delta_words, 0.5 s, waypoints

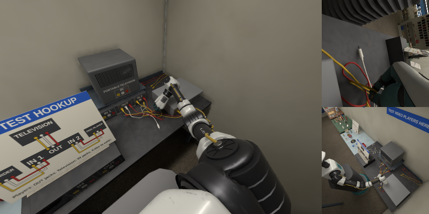R -24 600 536, -47 86 18, -36 0 -93, 0, tips 14 42 124, 17 51 126, 7 43 64, -10 41 58, -21 40 52. Base. Head -38 45. Camera 668, 1 73 69, 100 -1 0

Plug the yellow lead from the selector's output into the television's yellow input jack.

R right 4 up 13 near 3 tipaway 0 open 1t503517494i502482492m500501499r499503498l500502498 B500500500
